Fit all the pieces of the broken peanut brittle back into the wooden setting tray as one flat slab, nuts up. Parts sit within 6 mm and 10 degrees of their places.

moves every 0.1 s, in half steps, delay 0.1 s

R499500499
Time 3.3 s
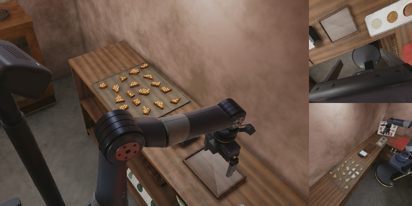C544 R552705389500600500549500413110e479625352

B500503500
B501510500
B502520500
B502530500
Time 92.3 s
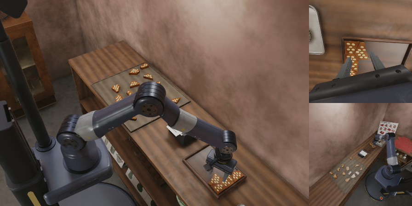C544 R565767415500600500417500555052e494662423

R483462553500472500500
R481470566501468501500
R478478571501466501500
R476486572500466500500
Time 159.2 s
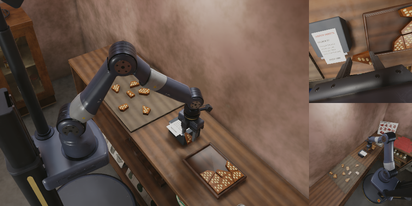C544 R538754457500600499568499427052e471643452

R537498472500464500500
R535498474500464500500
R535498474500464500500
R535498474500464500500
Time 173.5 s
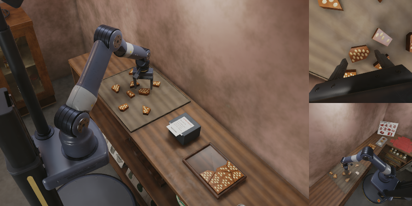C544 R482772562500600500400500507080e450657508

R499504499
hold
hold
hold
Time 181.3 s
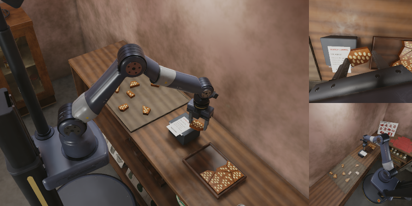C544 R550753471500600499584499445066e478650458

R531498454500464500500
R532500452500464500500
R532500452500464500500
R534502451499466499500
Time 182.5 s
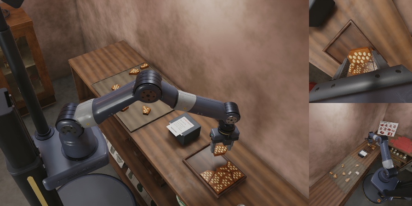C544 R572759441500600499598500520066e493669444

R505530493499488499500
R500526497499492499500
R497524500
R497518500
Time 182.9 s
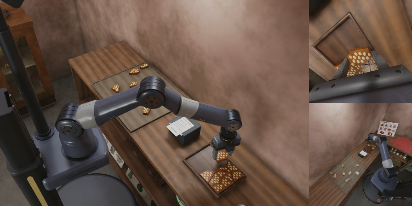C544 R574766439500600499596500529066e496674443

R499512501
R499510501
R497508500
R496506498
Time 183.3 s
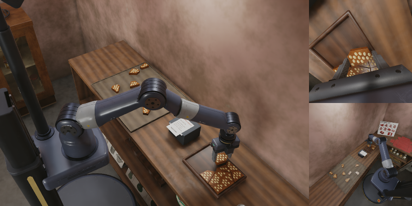C544 R574770439500600499596500529066e497676443

R497502497
R499500499
hold
hold
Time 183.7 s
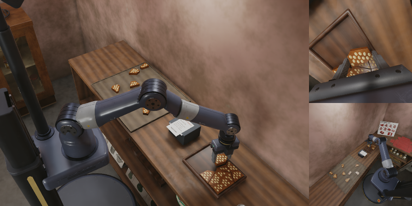C544 R573771439500600499596500529066e497676443

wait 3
R496496501
hold
R499498501
hold
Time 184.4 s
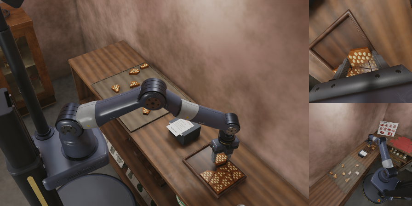C544 R573771439500600499596500529066e497676443

hold
R499498499
R500500497
R501502499
R501504499
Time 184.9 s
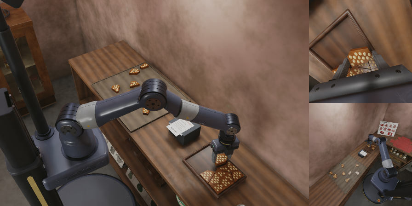C544 R574772439500600499596500529066e497676443

R499506499
R497508500
R497508500
R497508500
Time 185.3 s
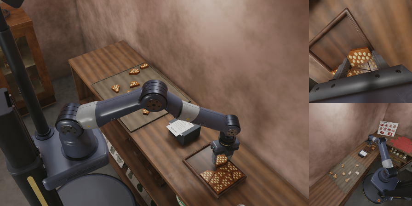C544 R574773439500600499596500529066e498678443

R499506499
R499506499
hold
hold
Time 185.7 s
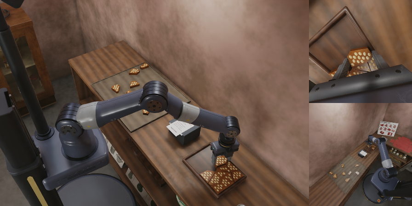C544 R574775439500600499596500529066e498679443

R500498500
hold
R500498500
hold
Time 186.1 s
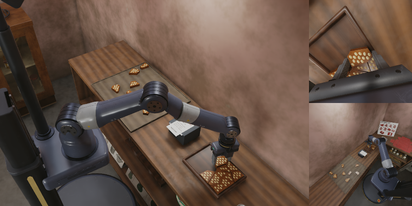C544 R574775439500600499596500529066e498679443

R500498500
hold
hold
hold
R497498500501500499509
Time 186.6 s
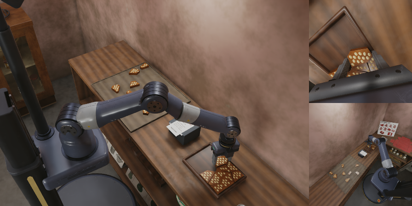C544 R574775439500600499596500529066e498679443

hold
hold
R499498501500500500514
R499498501500500500509
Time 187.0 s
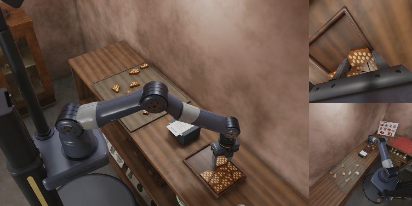C544 R574775439501600499596500529070e498679442

hold
hold
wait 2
R499494499
R499488499
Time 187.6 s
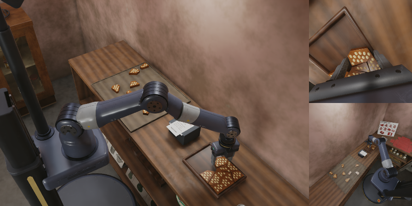C544 R574775439500600499596500529075e498679443

R497480500
R497472500
R496462504500502500500
R494454508
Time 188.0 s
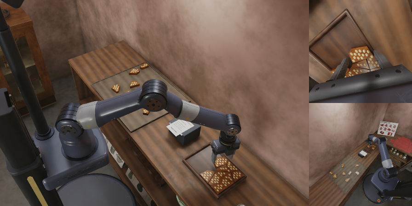C544 R574771439501600499596500529075e497677443

R485450522500504500500
R474450534501506501500
R465454550500508500500
R457462563500508500497
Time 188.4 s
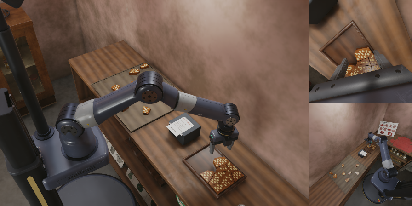C544 R571760445500600500597500526075e494669445

R452472575500508500509
R449482581501510501497
R446490586501512501500
R446496583500512500497
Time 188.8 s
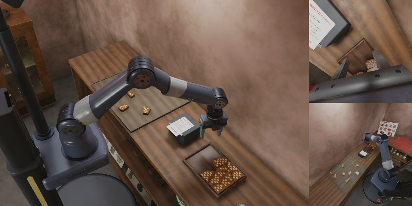C544 R560755462500600500598500518069e486658453

R447498582500510500500
R447498582500510500500
R443498580500512500500
R442496576501512501500
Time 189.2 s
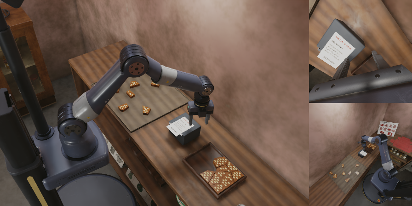C544 R549755480501600499600500510066e479652462

R442496576501512501500
R445498579500512500500
R446500578500512500500
R445500576501512501500
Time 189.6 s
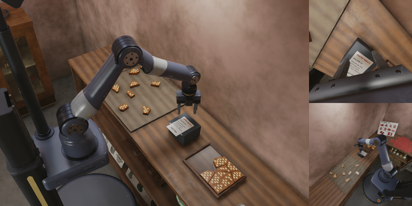C544 R536755498500600499600500500066e473648470

R445500579501514501500
R445500582500514500500
R446498581501512499500
R448500579503512500500
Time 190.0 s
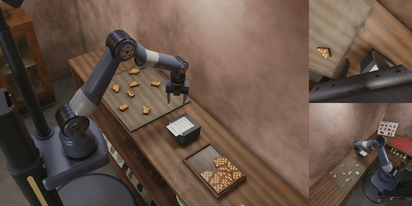C544 R524755516500600499600500490066e467647479

R443500578501514501500
R442502576500514500500
R446502578500512500500
R450502582501512501500
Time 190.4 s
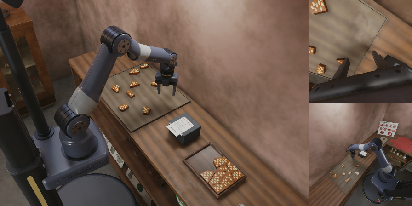C544 R512756533500600499598499480066e461647487

R450500582501512501500
R448498579501512499500
R448498576501512499500
R449496578501512501500
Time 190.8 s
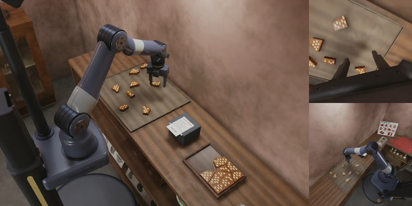C544 R501756552500600499596499471066e456651496

R448498579501512501500
R446502583500512500500
R448500579500512500500
R448496579503512500500
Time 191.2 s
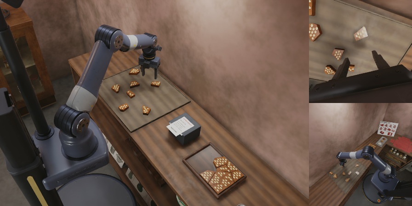C544 R489756570500600499592499462066e451656506

R448496579503512500500
R446500581500510500500
R451506577500510500500
R454510571503510500500
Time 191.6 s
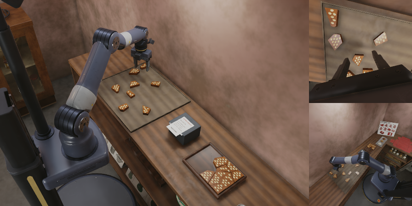C544 R478756589500600499589499454066e446665516

R457516568503508500500
R460520563500508500500
R467526553500506500500
R475530541503504500500
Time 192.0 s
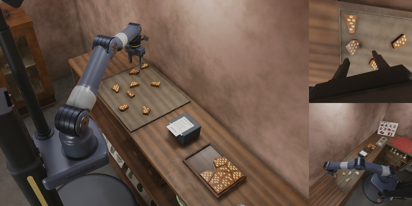C544 R468760604500600499585499448066e442678526

R485532525503504500500
R492532512500504500500
R496530504
R499524499
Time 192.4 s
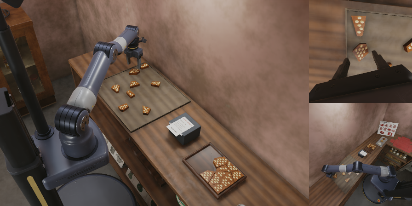C544 R466768609500600499584499446066e441690530

R499518496
R499516496
R499510499
R499506499
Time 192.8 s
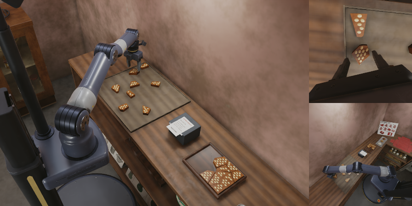C544 R465772609500600499584499446066e441692531

R500504497
R500502497
R500500497
hold
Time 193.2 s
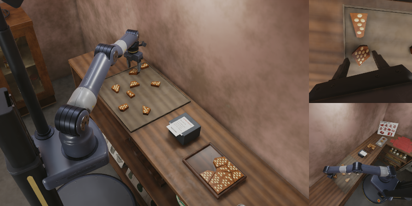C544 R465774609500600499584500446066e441693531

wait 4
R500498494
hold
R500496497
hold
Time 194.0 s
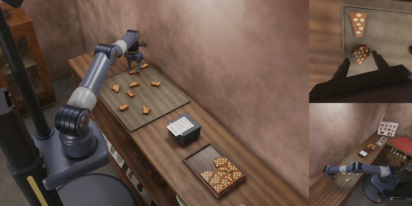C544 R466774608500600499584499446066e441693531

hold
R499500499
R499504499
R499508499500502500500
R500508497
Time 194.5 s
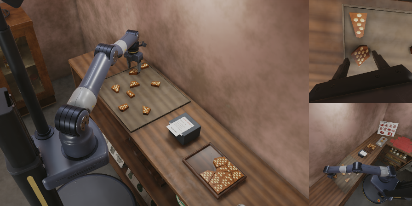C544 R466774609500600499584499446066e441693531

R500508497
R500508497
R499508499
R499504499
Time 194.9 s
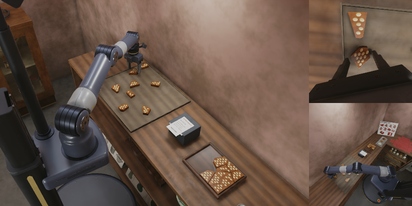C544 R466777609500600499583499445066e441695531

hold
hold
R500498497501500499495
hold
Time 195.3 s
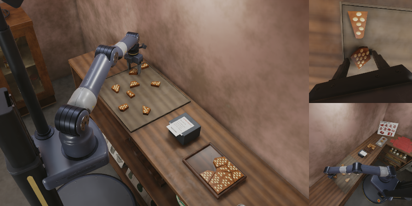C544 R466777609500600499583499445066e441695532

hold
R499498499500500500495
hold
R499498496500500500495
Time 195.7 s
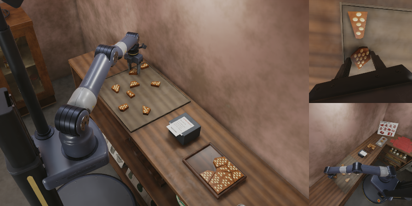C544 R466777609500600499583499445056e441695531

hold
R500496497501500501495
hold
R499498499500500500500
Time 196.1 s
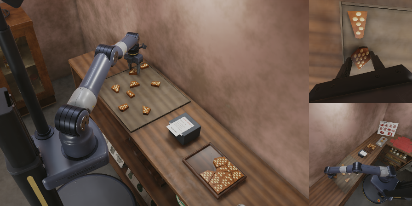C544 R466777609500600500583500445053e441694531

R499498499
hold
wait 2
R499494496
R499490496
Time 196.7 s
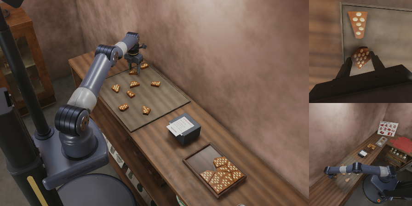C544 R466777609500600499583500445052e441695531

R499480499
R499470499
R499458496
R500452492500502500500
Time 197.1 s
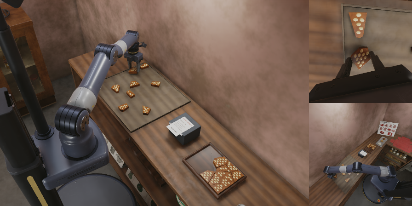C544 R466774609500600499583500445052e441692531

R510450481500506500500
R519448467500508500500
R530448449500510500500
R538452434500512500500
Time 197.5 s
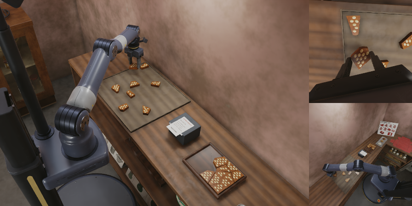C544 R468763605500600500581500442052e442682527

R542460422500512500500
R543472416500514500500
R546480413499514501500
R546486413497514500500
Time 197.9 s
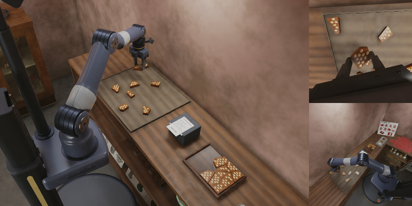C544 R477755589500600500575500434052e445665517

R546492413499516499500
R547498412500516500500
R544500412500516500500
R542498412500516500500
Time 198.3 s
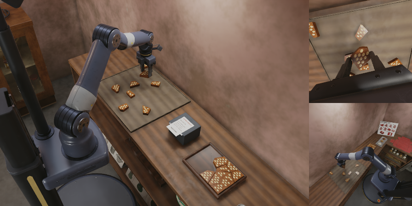C544 R487754570500600500567500426052e450655506

R542496412499516499500
R543496413499518499500
R546496416500518500500
R548496416500518500500
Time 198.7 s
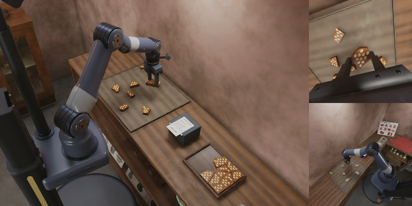C544 R497754551500600499557499418052e453648496

R547500415500518500500
R546500416500518500500
R546502413499518499500
R546502410499518499500
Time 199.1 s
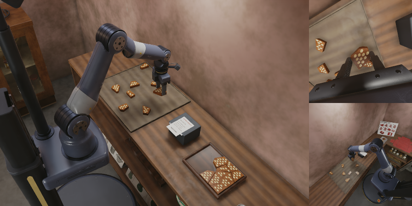C544 R507754533500600500545500411052e458645486

R544500412500516500500
R544498412500518500500
R545496409499518499500
R545496409499518499500
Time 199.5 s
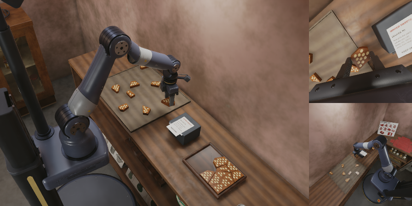C544 R518754513500600500532500405052e462643477

R544496412500518500500
R546498413500518500500
R546496413499516499500
R546492413499516499500
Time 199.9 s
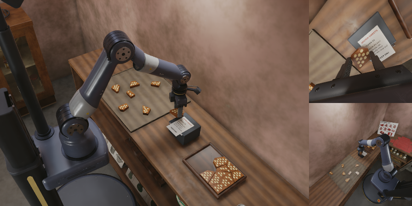C544 R528754494500600500519500402052e467643468

R544492415500518500500
R544494417500518500500
R544498417499516501500
R544498415497516500500
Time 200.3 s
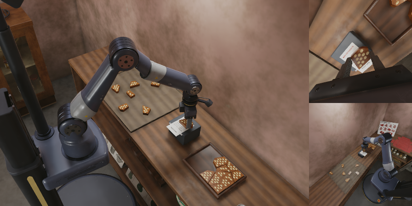C544 R538753475500600500506500400052e471644460

R544500415499514499500
R543502416501514499500
R544506417500514500500
R544512417499514499500
